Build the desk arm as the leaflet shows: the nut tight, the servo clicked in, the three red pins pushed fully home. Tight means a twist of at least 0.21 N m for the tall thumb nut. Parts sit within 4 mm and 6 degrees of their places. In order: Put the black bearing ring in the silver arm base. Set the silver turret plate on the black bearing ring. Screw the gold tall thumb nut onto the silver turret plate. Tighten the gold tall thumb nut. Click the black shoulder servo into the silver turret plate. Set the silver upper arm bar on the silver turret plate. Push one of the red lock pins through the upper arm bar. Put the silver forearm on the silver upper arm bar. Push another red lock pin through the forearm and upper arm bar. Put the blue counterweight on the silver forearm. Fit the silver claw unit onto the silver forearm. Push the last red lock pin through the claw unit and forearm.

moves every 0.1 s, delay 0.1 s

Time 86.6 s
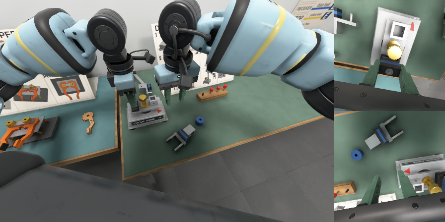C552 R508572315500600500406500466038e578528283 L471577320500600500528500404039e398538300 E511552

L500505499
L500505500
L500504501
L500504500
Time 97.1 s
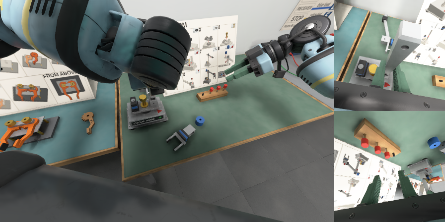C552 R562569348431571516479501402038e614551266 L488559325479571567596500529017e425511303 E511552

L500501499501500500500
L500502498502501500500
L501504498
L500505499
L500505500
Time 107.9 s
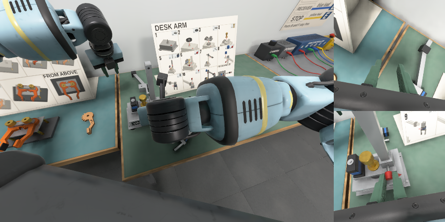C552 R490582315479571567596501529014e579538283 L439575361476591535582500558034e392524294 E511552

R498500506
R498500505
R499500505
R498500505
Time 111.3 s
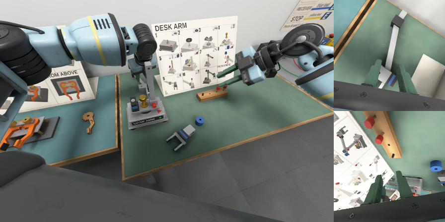C552 R556571344438574525504535406029e619553261 L469587370476591535582500558034e420529307 E511552

R535496517476516511500
R526497513482511508500
R515498507490507504500
R506500502496503501500
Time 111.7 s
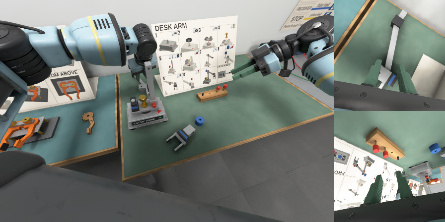C552 R570570351430570515480501402029e613549267 L469587370476591535582500558034e420529307 E511552

hold
hold
L498507503
L497515506
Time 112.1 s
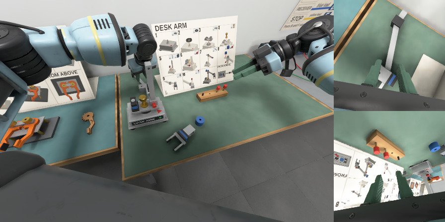C552 R571569351431570515479499402029e612549267 L469587370476591535582500558034e420529307 E511552

L495521508
L494523510
L495519508
L497512505501499499500
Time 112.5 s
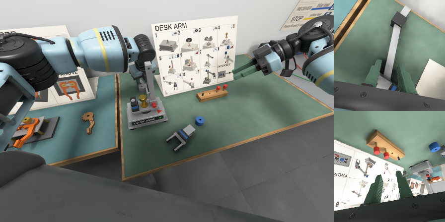C552 R571570351431571515479499402029e612549267 L467596374476591534582500558034e421534308 E511552

L499505502
L499501500500500500500
L500500500
hold
L500500500500500500466
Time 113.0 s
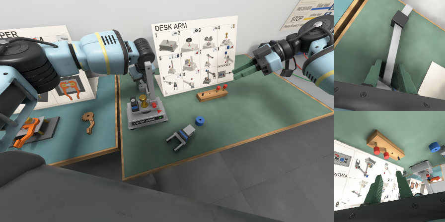C552 R571570351431571515479499402029e612549267 L466598375476591535581499558034e421536308 E511552

L500500500
hold
hold
hold
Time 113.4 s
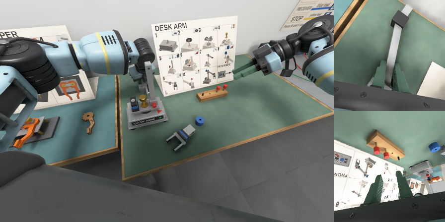C552 R571570351431571515479499402029e612549267 L466599375476591535581499558016e421536308 E511552

hold
L500499499
L501491498499501500500
L501481495498502499500
L502469487495504497500e490481496
L504459477491506495500
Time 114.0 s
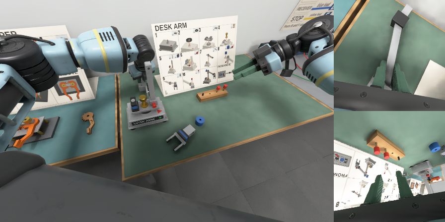C552 R571570351431571515479499402029e612549267 L467595373477591534582500557015e420534307 E511552

L506452468488508493500
L508450462485511491500
L509449459483513490500
L510448458483513488500e488483492
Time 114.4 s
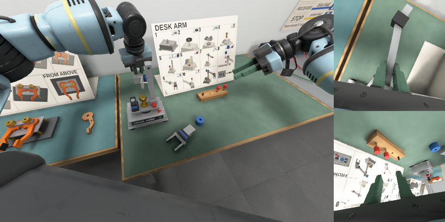C552 R571569351431570515479499402029e612548267 L469575361490598520589499546015e413525304 E511552

L511448457482514487500e490484492
L513448457482515485500e495488495
L515448459482516482500e497493497
L516450461481517480500e500497499
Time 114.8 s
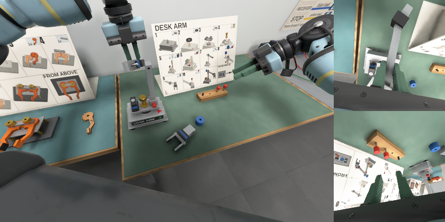C552 R571569351431570515479500402029e612548267 L474553342512599494596490528015e408519301 E511552

L518454465481518477500e504501502
L520460470482518475500e507508505
L522467478483517473500e509514507
L523475486483516471500e512519509
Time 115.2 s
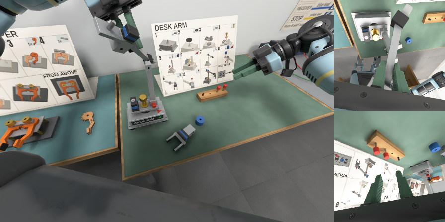C552 R571569351431571515479499402029e612548267 L482533327538585462592463508015e409519302 E511552

L524484493484514469500e514526511
L524491499486512469500e514531509
L524497504487510470500e519534509
L522504507488508472500e523538509
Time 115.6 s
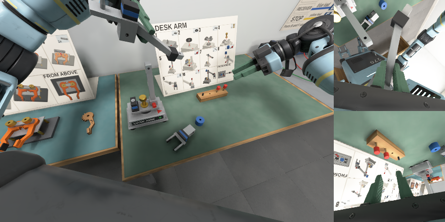C552 R571569351431571515479499402029e612549267 L492525323558550436568426503015e415530306 E511552

L518512507490506477500e520538505
L512519506493504483500e515534502
L506520504497502491500
L502518501499500497500
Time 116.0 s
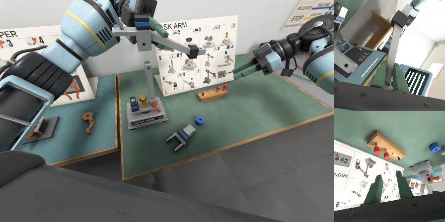C552 R571569351431571515479499402029e612548267 L500530326563519425539408510015e424546308 E511552

R500500500 L501510500
L500503500500500500500
hold
hold
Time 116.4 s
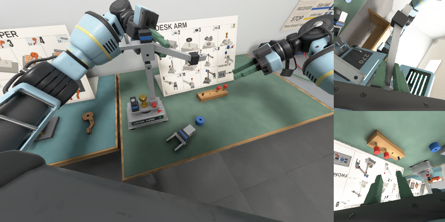C552 R571569351431571515479499402029e612548267 L501535326564516424536407511015e424549308 E511552

hold
L499500500499500499500
L499502500
L500504500500500499500
L500505500
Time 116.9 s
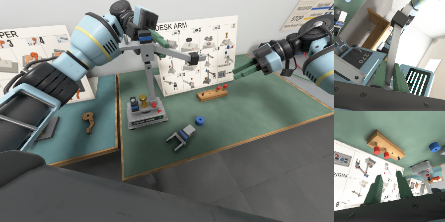C552 R571569351431571515479499402029e612548267 L501535326563515424535407511015e424550308 E511552

L500505500
L500505500
L500505499
L500505499
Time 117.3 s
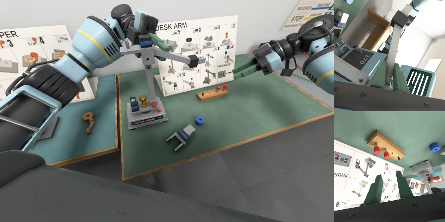C552 R571569351431571515479499402029e612548267 L501537326564515424535407511015e424552308 E511552

L500505500
L500505500
L500506500
L500506500
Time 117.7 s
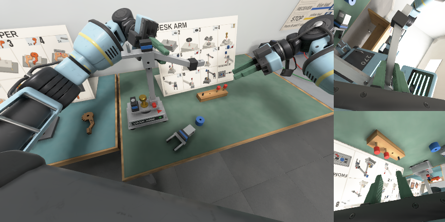C552 R571569351431571515479499402029e612548267 L501540326563515424535407511015e423553308 E511552

L500505500
L500505500
L500505500
L500505500
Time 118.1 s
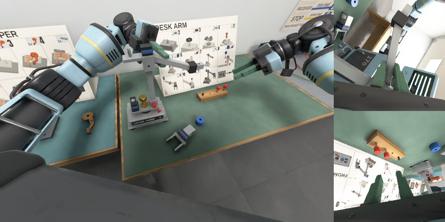C552 R571569351431571515479499402029e612548267 L501542326563515424535407511015e423554307 E511552

L500505500
L500505500
L500505500
L500505500
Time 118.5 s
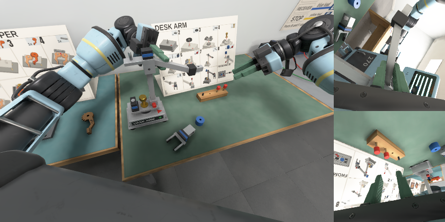C552 R571569351431571515479499402029e612548267 L501544326563515424535407511015e423555307 E511552

L500500500500500500500
hold
hold
hold
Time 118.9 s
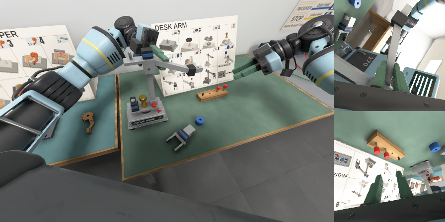C552 R571569351431571515479499402029e612548267 L501545326563515424536407511015e423555307 E511552

hold
L500500500500500500536
hold
hold
hold
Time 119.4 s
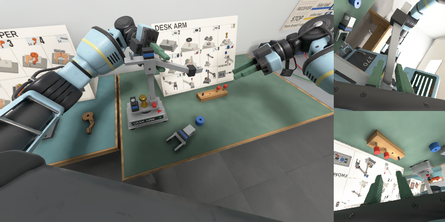C552 R571569351431571515479499402029e612548267 L501545326563515424536407511033e423555307 E511552

hold
hold
hold
R501504500 L498500502
R502511500 L495499505
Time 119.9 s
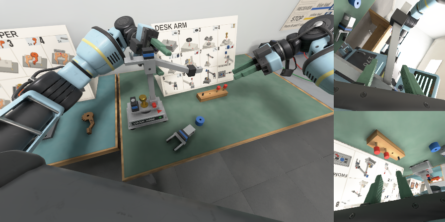C552 R571569351431571515479500402029e612548267 L500545326563515424535407511051e423556307 E511552

R502515500 L491497511
R501516500 L486496518
R499515500 L484496519
R498513500 L486497517
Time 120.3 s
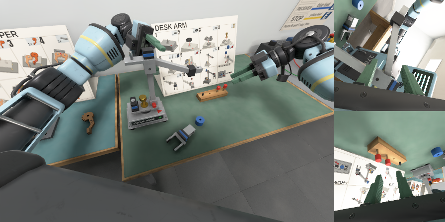C552 R571576351431571515479499402029e613551267 L495543332564515424535407511051e425553308 E511552

R498509500 L491498511
L496499505
hold
hold
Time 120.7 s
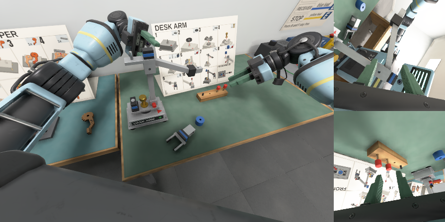C552 R571579351431571515479499402029e613553266 L492543336563515424535407511051e428550309 E511552

R499501501
R495506502
R489511502
R484516504
R481519505
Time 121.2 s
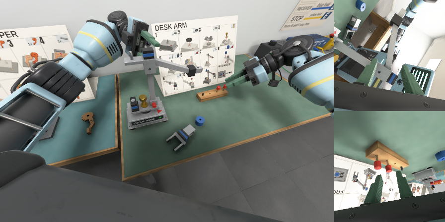C552 R567582352431571515479500402029e612555267 L492543336563515424535407511051e428550309 E511552

R484516504
R491509502
R496504501
hold
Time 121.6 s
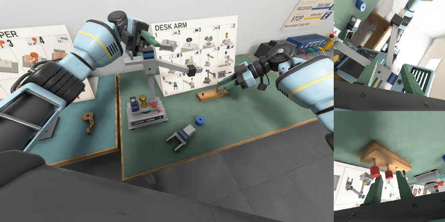C552 R562588353431571515479499402029e609558268 L492543336563515424535407511051e428550309 E511552

hold
hold
R500500499500500500470
hold
R500500500
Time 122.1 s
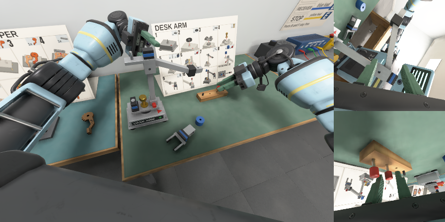C552 R561588353431571515479499402026e609558268 L492543336563515424535407511051e428550309 E511552

hold
hold
hold
R500496500
R500490500
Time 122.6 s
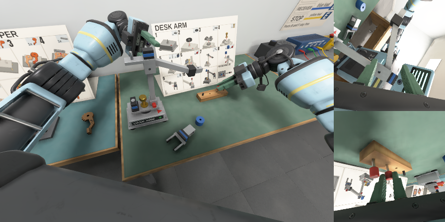C552 R561588353431571515479499402014e609558268 L492543336563515424535407511051e428550309 E511552

R500485500
R499482499501500500500
R495483495503498499500
R490486488507495497500
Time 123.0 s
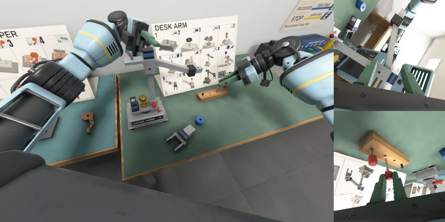C552 R561581353431571516479501402014e609555268 L492543336563515424535407511051e428550309 E511552

R482487480513492496500
R474487470518488495500
R468486464521486493500
R464484461524484491500
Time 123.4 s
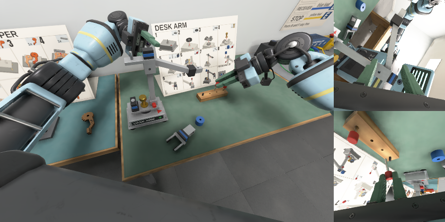C552 R552575343434572522494523403014e616556262 L492543336563515424535407511051e428550309 E511552

R461483460526482489500
R460482461526481488500
R458480462527480486500e502488501
R457479465528479484500e495484509
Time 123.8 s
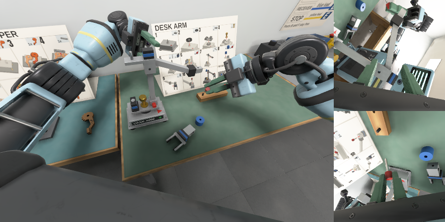C552 R535568325439572533525557422014e622556257 L492543336563515424535407511051e428550309 E511552

R456479468529478483500e489482515
R455478471529478480500 L500500500
R454476475530477478500
R453475480530476476500
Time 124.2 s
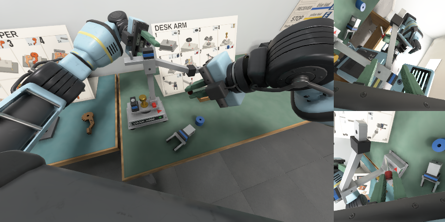C552 R515558311446571546564570467014e617547263 L492543336563515424535407511051e428550309 E511552

R456476486528478475500
R461478492524481477500
R469483498519485482500
R479489503512490489500
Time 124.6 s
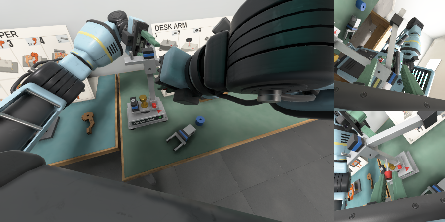C552 R497549306454568558588546516014e600532275 L492543336563515424535407511051e428550309 E511552

R489494505506495494500
R495498503
hold
R500500500500500500500
